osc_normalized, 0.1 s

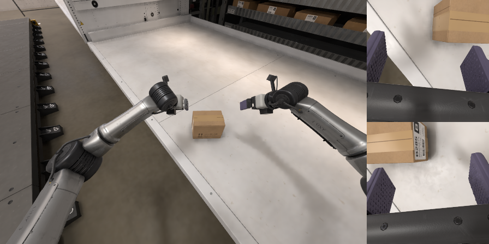R 683 -323 299, 55 22 -80, 13 -98 -17, 94. L 681 35 298, 56 -19 -81, -9 -98 16, 94. Base. Head 0 50. Camera 237 0 722, 64 0 -77, 0 -100 0

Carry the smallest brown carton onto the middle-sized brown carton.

[0.014, -0.008, -0.013, 0.000, 0.000, 0.000, -1.00, 0.012, -0.017, -0.015, 0.000, 0.000, 0.000, -1.00, 0.000, 0.000, 0.000, 0.000, 0.000]
